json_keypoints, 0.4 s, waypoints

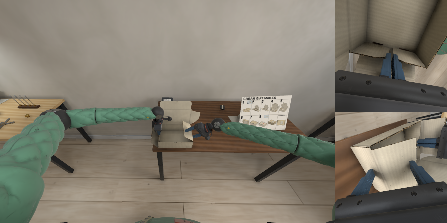R 654 -170 101, 14 76 -64, 0 64 77, 84. L 680 65 81, 0 0 -100, -100 0 0, 4. Base. Head 0 41. Camera 146 -3 778, 75 0 -67, 0 -100 0
{"right": {"points": [637.5, -260.7, 177.5, 654.2, -203.2, 61.3, 654.6, -136.5, 140.6]}, "left": {"points": [680.2, 64.5, 201.0, 668.3, 65.0, 81.0, 692.4, 65.0, 81.0]}, "base": [0.0, 0.0, 0.000], "head": [0.000, 0.721]}

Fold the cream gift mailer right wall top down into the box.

{"right": {"points": [637.6, -245.2, 177.0, 654.1, -202.0, 54.8, 654.6, -126.4, 125.3]}, "left": {"points": [679.5, 65.0, 195.7, 665.5, 65.4, 75.7, 693.3, 65.3, 75.7]}}
